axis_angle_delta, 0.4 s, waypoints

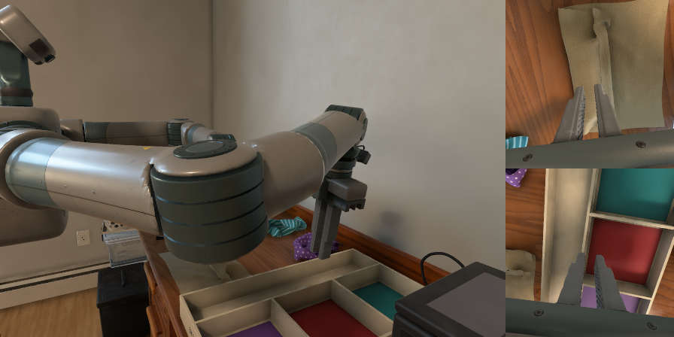R 580 -470 150, 0 14 -99, -6 -99 -14, 16. L 499 -164 77, 0 0 -100, -100 4 0, 16. Base. Camera 158 -876 423, 52 84 -18, 85 -52 2

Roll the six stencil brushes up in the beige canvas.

right position: 0.0 0.0 0.0; rotation: -0.86 -0.50 -0.08 0.3
left position: 0.4 -0.2 -1.0; rotation: -0.19 -0.12 0.97 0.1; gripper: 7.0
